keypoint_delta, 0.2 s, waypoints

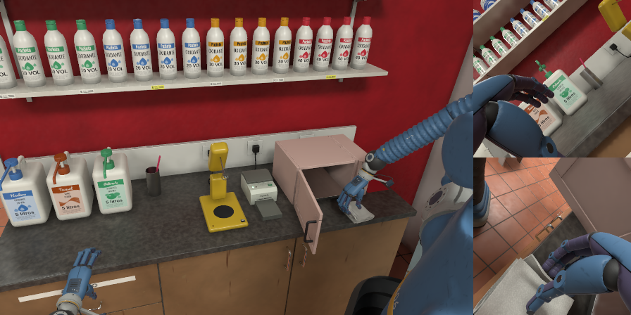R 538 917 1172, 13 99 5, -92 14 -36, 46, tips 15 11 144, 23 72 142, 6 72 142, -11 72 138. L -440 894 767, -5 65 76, 4 76 -65, 116, tips 15 27 139, 23 -111 142, 6 -111 142, -10 -112 137. Camera 1821, 1 50 87, 100 -3 0

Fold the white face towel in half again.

R494496497504499501496501498i500500500m500500500r500500500 L500500500
